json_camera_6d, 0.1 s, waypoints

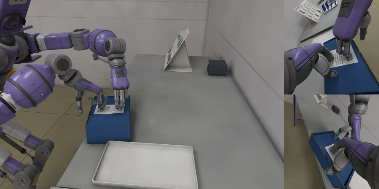R -198 52 916, -2 92 40, 84 -20 50, 62, tips 15 9 125, 24 86 126, 6 86 125, -10 40 66. L -99 28 959, -4 86 51, -29 -50 82, 42, tips 15 -19 124, 24 -76 125, 6 -75 125, -10 -40 66. Base. Camera 1300, 1 -91 -41
{"right": {"position": [-0.198, 0.052, 0.916], "rotation": [-0.540, -0.347, 0.767, 0.841, -0.204, 0.501], "gripper": 0.062, "thumb": [0.015, 0.009, 0.125], "index": [0.024, 0.086, 0.126], "middle": [0.006, 0.086, 0.125], "ring": [-0.010, 0.040, 0.066]}, "left": {"position": [-0.099, 0.028, 0.959], "rotation": [-0.956, 0.117, -0.268, -0.290, -0.501, 0.816], "gripper": 0.042, "thumb": [0.015, -0.019, 0.124], "index": [0.024, -0.076, 0.125], "middle": [0.006, -0.075, 0.125], "ring": [-0.010, -0.040, 0.066]}, "base": [0.000, 0.000, 0.000]}

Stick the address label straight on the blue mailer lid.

{"right": {"position": [-0.204, 0.049, 0.915], "rotation": [-0.542, -0.352, 0.763, 0.840, -0.188, 0.509], "gripper": 0.060, "thumb": [0.015, 0.009, 0.125], "index": [0.024, 0.083, 0.125], "middle": [0.006, 0.085, 0.126], "ring": [-0.010, 0.040, 0.065]}, "left": {"position": [-0.099, 0.022, 0.962], "rotation": [-0.953, 0.123, -0.277, -0.299, -0.523, 0.798], "gripper": 0.045, "thumb": [0.015, -0.019, 0.124], "index": [0.024, -0.078, 0.125], "middle": [0.006, -0.080, 0.127], "ring": [-0.010, -0.040, 0.066]}, "base": [0.000, 0.000, 0.000]}
